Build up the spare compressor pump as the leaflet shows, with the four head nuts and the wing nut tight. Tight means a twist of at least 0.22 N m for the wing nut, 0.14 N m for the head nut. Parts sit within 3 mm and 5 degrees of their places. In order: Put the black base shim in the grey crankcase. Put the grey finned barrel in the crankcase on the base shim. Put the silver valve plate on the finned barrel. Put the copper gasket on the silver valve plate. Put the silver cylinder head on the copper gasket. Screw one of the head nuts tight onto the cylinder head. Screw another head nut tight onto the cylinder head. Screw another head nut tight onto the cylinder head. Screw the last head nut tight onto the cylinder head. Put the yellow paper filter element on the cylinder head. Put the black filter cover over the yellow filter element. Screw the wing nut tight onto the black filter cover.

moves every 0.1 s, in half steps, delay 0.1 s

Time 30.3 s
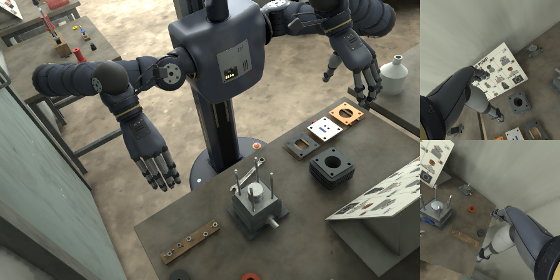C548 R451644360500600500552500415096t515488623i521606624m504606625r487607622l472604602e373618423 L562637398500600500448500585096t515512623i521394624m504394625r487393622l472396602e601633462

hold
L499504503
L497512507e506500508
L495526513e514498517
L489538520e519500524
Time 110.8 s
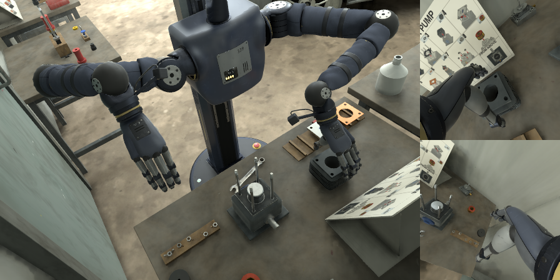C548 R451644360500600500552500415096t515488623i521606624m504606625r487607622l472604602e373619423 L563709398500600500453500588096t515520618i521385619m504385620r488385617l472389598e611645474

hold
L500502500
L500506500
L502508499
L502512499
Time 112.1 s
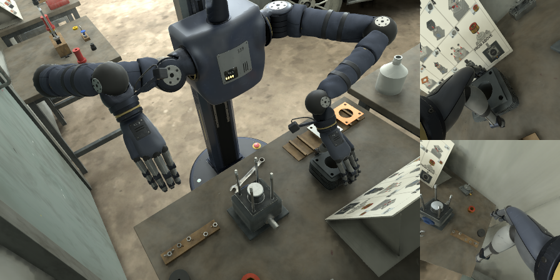C548 R451644360500600500552500415096t515488623i521606624m504606625r487607622l472604602e373619423 L563716397500600500453500588096t515520618i521386619m504385620r488384617l472389598e611649473

L500502500500502500500
L500500500
hold
hold
Lt500495503i500504503m500505503r500506503l500509506
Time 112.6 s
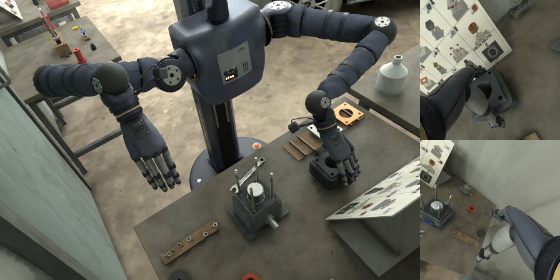C548 R451644360500600500552500415096t515488623i521606624m504606625r487607622l472604602e373619423 L563717397500600500454500589096t515520618i521386619m504385620r488384617l472389598e611650473

hold
Lt500495503i500505503m500505503r500505503
Lt501500500i500502501m500505503r500504502l500501500
Lm500505502r500504502
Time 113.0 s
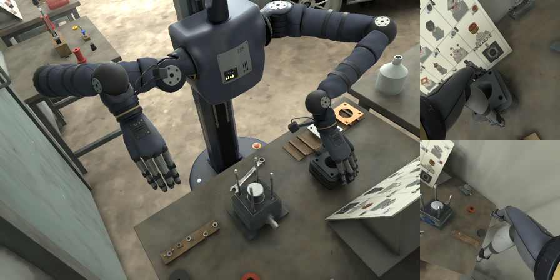C548 R451644360500600500552500415096t515488623i521606624m504606625r487607622l472604602e373619423 L563716397500600500454500589096t515520620i521388621m504390624r488390620l472396602e611650473

Lm500506501r500505501
Lt500499500m500506500r500504500
Lm500505500r500505500
Lm500505500r500505500
Lt500491503i500506502m500502500r500502500l499502501
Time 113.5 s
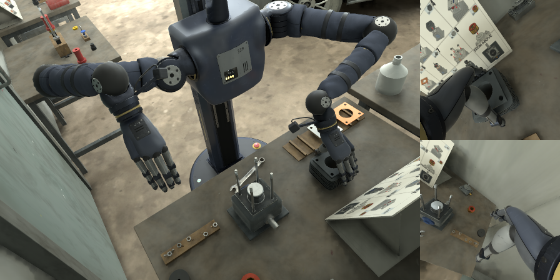C548 R451644360500600500552500415096t515488623i521606624m504606625r487607622l472604602e373619423 L564716397500600500454500589096t516520619i521389622m504398625r488398621l473396602e611649473

Lm500501500
Lt500491503r500502501l500502501
Lt499494502m500503501r500503501l500503502
hold
Lt499495501r500502501l500502501
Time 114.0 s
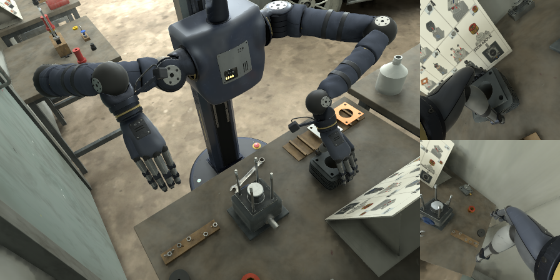C548 R451644360500600500552500415096t515488623i521606624m504606625r487607622l472604602e373619423 L564716397500600500454500589096t516515621i521391622m504397625r488398621l472396603e611649473

hold
Lt499493502i500505502m500505500
L500502500500498500500
L501500502
Lt499492502i500507502l499503502
hold
Lt499490503i500508503m500506501
L500500500
Lt499489503i500509503m500508501r500503501l500502501
Lt499486503i500510503
hold
Lt499484503i500511503l500504502
Lm500509501r500504501
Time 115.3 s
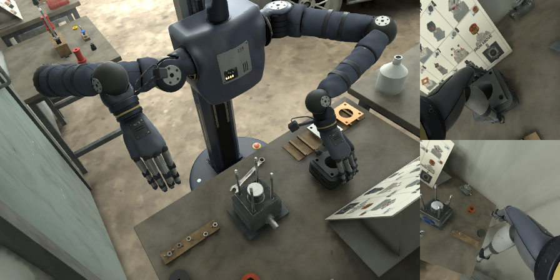C548 R451644360500600500552500415096t515488623i521606624m504606625r487607622l472604602e373619423 L563716398500600500454500589096t516514622i521391622m504397626r488397622l473396602e611649473

L502500499t499484503i499512504m500510501e498492497
L502498499
L499496498t498482503i499514504m500511500l499505503
hold
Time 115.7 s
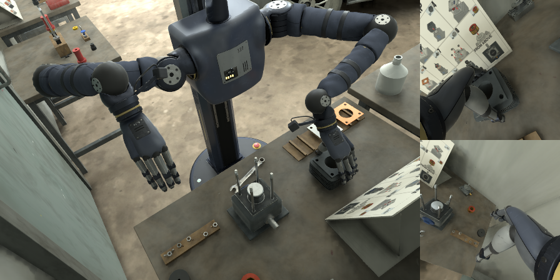C548 R451644360500600500552500415096t515488623i521606624m504606625r487607622l472604602e373619422 L564716398500600500454500589096t517513622i521390622m504397626r488397622l473397603e611648473

Lt496480503i500517505m500512500
Lt496479503r501505501l500504502
Lt496477503i500518505m501513501
hold
Lt495475502i500520505m501514500r501506501l500505503
hold
Lt494474502i501520505m500515500
L502496496t494473502i501521505m500516500r501507501
L502494496
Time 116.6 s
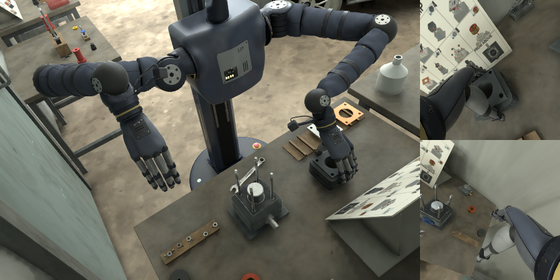C548 R451644360500600500552500415096t515488623i521606624m504606625r487607622l472604602e373619422 L563716398500600500454500589096t517512623i520391622m504395625r488396622l472396602e611648473

Lt493471502i500523506m501517501r501508502
hold
Lt493469502i500524506m501518501l501505503
L502494496t493468502
Lt492467502i501526506l501506503
Lt492466501i501527506m501519500
Lt492464501
Li500528506m501520500l500507504
Lt492463501r501509502
L502492496
L502490496
L502488496
hold
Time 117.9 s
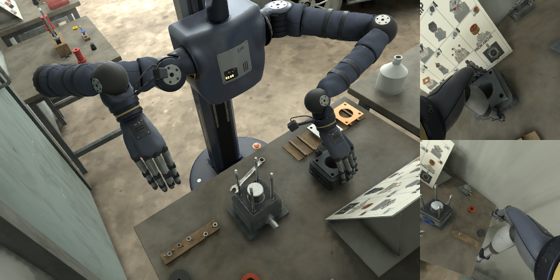C548 R451644360500600500552500415096t515488623i521606624m504606625r487607622l472604602e373619422 L563715398500600500454500589096t517512623i521391622m504396626r488396622l473397603e611648473

Lt492464501
hold
L502498499
hold
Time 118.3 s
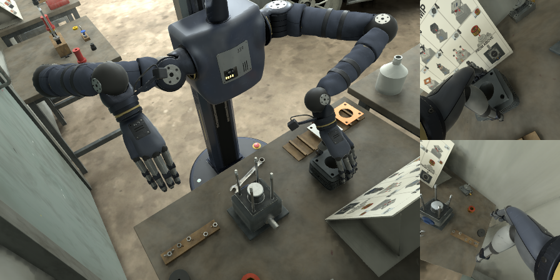C548 R451644360500600500552500415096t515488623i521606624m504606625r487607622l472604602e373619422 L563714398500600500453501588096t514510623i521394623m505396626r489397623l473399604e611648473

Lt495465501m500519500r500508501l500505503
hold
hold
L500500500500500500500t497465501l500502501
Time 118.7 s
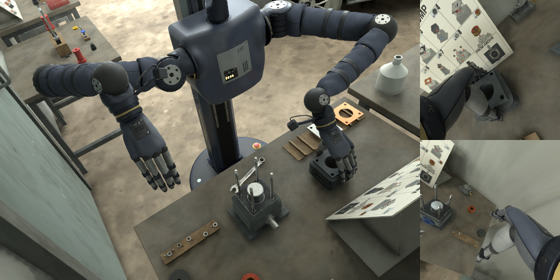C548 R451644360500600500552500415096t515488623i521606624m504606625r487607622l472604602e373619422 L563714397501600499453501588096t514510623i521394623m505397626r488397623l473400605e611648473

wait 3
Lt498468502i500522504m500519500l499501500
Lt499486503i500510503m500508501r500504501
Lt500501500i500499500m500499500r500499500l500499500
Lt500501500i500498499m500498499r500498500l500498499
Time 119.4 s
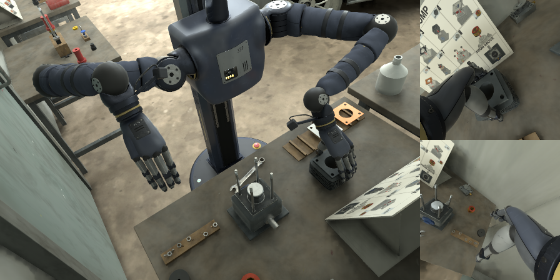C548 R451644360500600500552500415096t515488623i521606624m504606625r487607622l472604602e373619422 L563714398501600498453502588096t514512623i521394623m504396626r488396622l473402605e611648473

Lt500500501i500498498m500497498r500497499l500496498
Lt500501500i500497498m500496498r500496498
Lt501505497i500489493m500490495r500491495l500491494
Lt501507495i500491495m500493497
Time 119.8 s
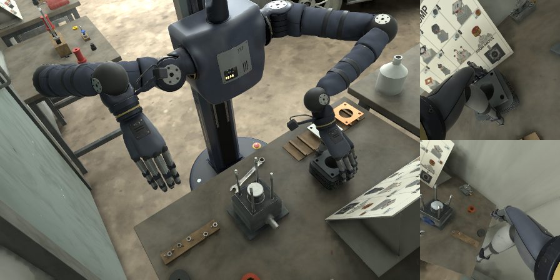C548 R451644360500600500552500415096t515488623i521606624m504606625r487607622l472604602e373619422 L563714398501600499453502588096t513517621i521391621m504393624r488393621l473398603e611648473

Lt502507494i500496498
Lt501506495i500502502m500499499r499498499l499496497
Lt501502498i500504503
Lt499497502
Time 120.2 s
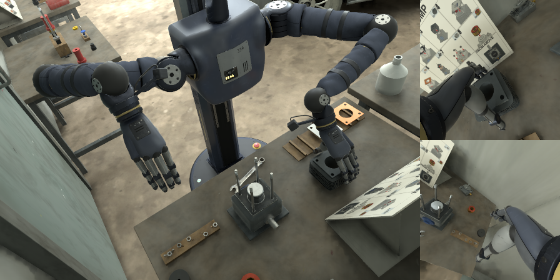C548 R451644360500600500552500415096t515488623i521606624m504606625r487607622l472604602e373619422 L563714397501600499453501588096t515525616i521383618m504386621r488386617l474393600e611648473

Lt498495503i500501501l498496497
Lt500496502
Lt502498501
Lt501500500
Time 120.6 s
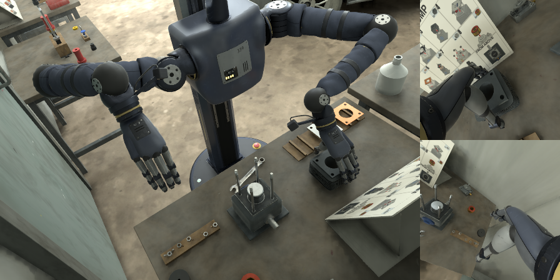C548 R451644360500600500552500415096t515488623i521606624m504606625r487607622l472604602e373619422 L563714397501600499453501588096t514521618i521386620m504386620r487385617l473392600e611648473

Ll499496497
hold
hold
L503480501501500502500
L503462501502500503500
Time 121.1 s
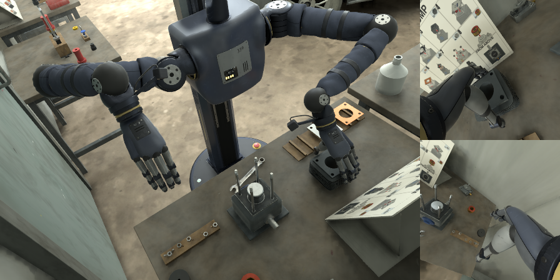C548 R451644360500600500552500415096t515488623i521606624m504606625r487607622l472604602e373619422 L563714397501600499453501588096t515521618i521386620m504386620r487385617l472390598e611648473

L501456502
L499458503
L499474503
hold
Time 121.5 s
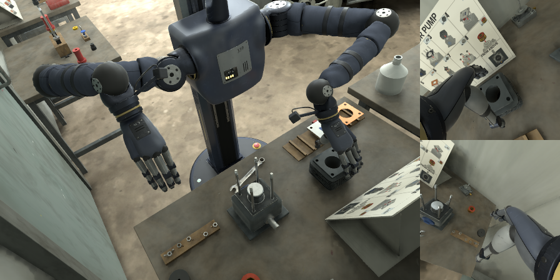C548 R451644360500600500552500415096t515488623i521606624m504606625r487607622l472604602e373619422 L564706398500600500453500588096t515521618i521386620m504386620r487385617l472390598e611644474

hold
hold
L502498496503500501500t500493505i500510505m500508505r500508505l500511507
L503496493507500503500t500489506i500513506m500511505r500512505l500514509
L505496489511500505500t500487505i500513504m500512503r500513503
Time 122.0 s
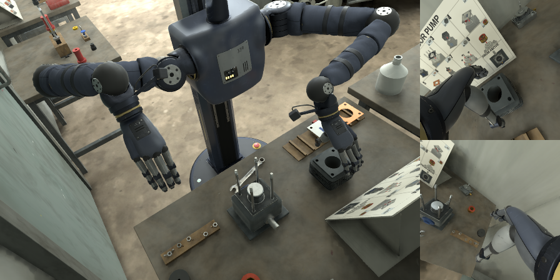C548 R451644360500600500552500415096t515488623i521606624m504606625r487607622l472604602e373619422 L564704398499600501453499588096t515520619i521388621m504387622r487387618l472392600e611643474

L509494484513500508500t500486503i500510502m500511501r500512501l500509504e493488490
L510492479517500510500t500490501i500511500m500513500r500512500l500507503
L513490476520500511500t500495500i500512500m500513500r500512500l500509502
L513490476520500511500t500501499i500511500m500512500r500511500l500511501
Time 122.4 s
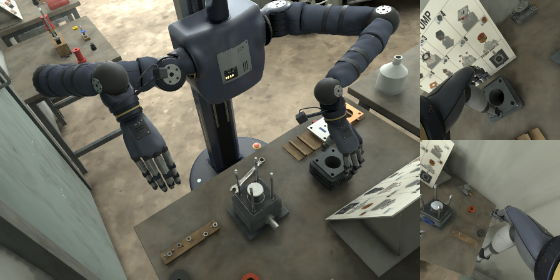C548 R451644360500600500552500415096t515488623i521606624m504606625r487607622l472604602e373618422 L565703395494599511453488588083t515503625i521405626m504404625r487404622l472407608e610641472

L512492479520500511500t500495500i500512500m499512500r500512500l500506500
L511494480518500509500t500488500i500510500m499511500r500511500l500505500
L507492483516500509500t500488500i500505500m500505500r500505500l500504500
L504494488512500506500t500489500i500503500m500504500r500503500
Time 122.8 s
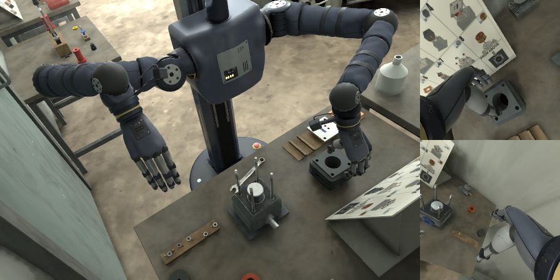C548 R451644360500600500552500415096t515488623i521606624m504606625r487607622l472604602e373619422 L567701390486596526455471584062t515497625i521420625m504420625r487420622l473417609e607641467

L503496493505500504500t500497500i500503500m500501500
L501498497501500502500t501484498i500511498m500506499
Lt500495500i501500500m500501500
L500500500t501488499i500504500m500503500
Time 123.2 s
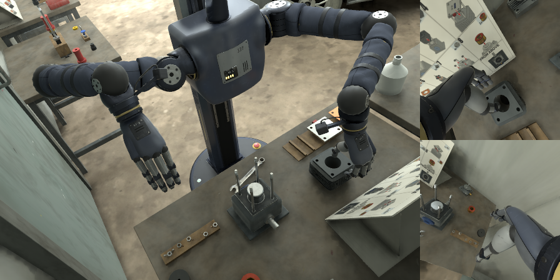C548 R451644360500600500552500415096t515488623i521606624m504606625r487607622l472604602e373619422 L568700389483594531456465583045t515485624i521427625m504424625r487423622l473421609e605641465

Lt500503501i500495501m500498501
hold
hold
hold
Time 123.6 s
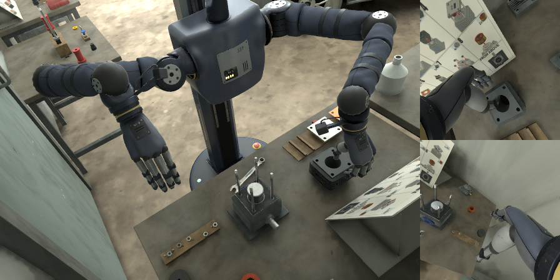C548 R451644360500600500552500415096t515488623i521606624m504606625r487607622l472604602e373619422 L568700389483594531456465583041t515481625i521425625m504424625r487423622l473421609e605641465

hold
L501504502
L503508501
L503516501500498500500
L503522501500496500500
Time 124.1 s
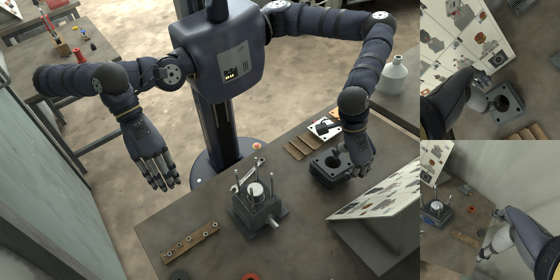C548 R451644360500600500552500415096t515488623i521606624m504606625r487607622l472604602e373619422 L568701389483594531456465583043t515482625i521424626m504424626r487423622l473421609e605641465

L502526503
L502528503499498498500e501506502
L501532502
L500532500
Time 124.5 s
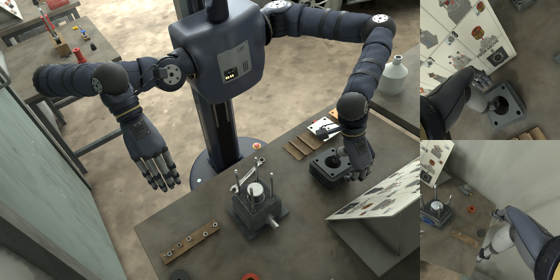C548 R451644360500600500552500415096t515488623i521606624m504606625r487607622l472604602e373619422 L569707389482594530454465582043t515482625i521424626m504424626r487423622l473421609e606643465

L500528500
L500522500
L502516499
L503510501
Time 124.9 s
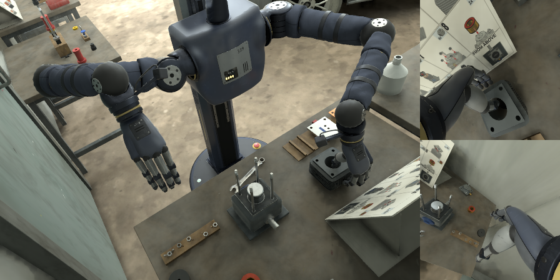C548 R451644360500600500552500415096t515488623i521606624m504606625r487607622l472604602e373619423 L569713389483594530454465582043t515482625i521424626m504424626r487423622l473421609e605646465

L501504502
hold
L500500500
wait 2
Lt500495500i500505500m500505500r500504500l500505500
Lt500494500r500505500l500506500
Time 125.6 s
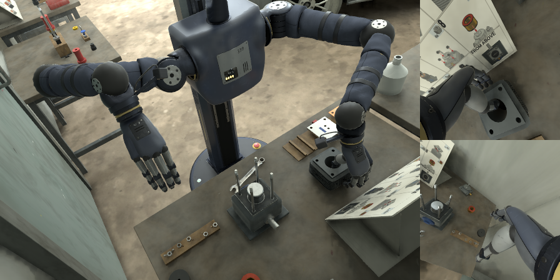C548 R451644360500600500552500415096t515488623i521606624m504606625r487607622l472604602e373619423 L569714389483594530454465582043t515482625i521424626m504424626r487423622l473421609e606647465

Lt500494500i500506500m500506500r500505500l500506500
Lt500495500i500506500m500506500r500505500l500505500
Lt500495500i500506500m500506500r500505500l500505500
Lt499495500i500506500m500506500r500506500l500505500
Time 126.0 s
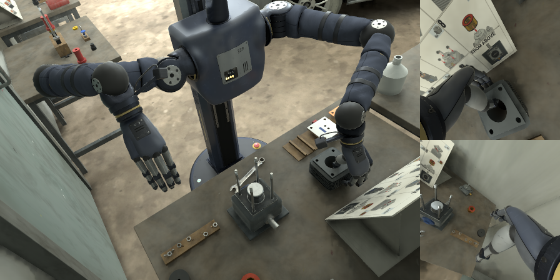C548 R451644360500600500552500415096t515488623i521606624m504606625r487607622l472604602e373619423 L569714389483594530454465582030t516476625i521431626m504431626r487429622l473428609e606647465

Lt500492498i500505499m500503499r500507500l500506500
Lt502475491i499513496m500506497
Lt504460482i499521492m501511495r501506498
Lt505458479i499523491m501512495r501508497
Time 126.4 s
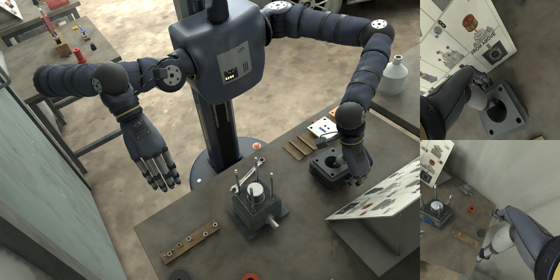C548 R451644360500600500552500415096t515488623i521606624m504606625r487607622l472604602e373619423 L569714389483594530454465582026t515474625i521433626m504433626r487434622l473435609e606647465

Lt505457479i499524491m501514495l500502500
Lr500507498
hold
Li501524491
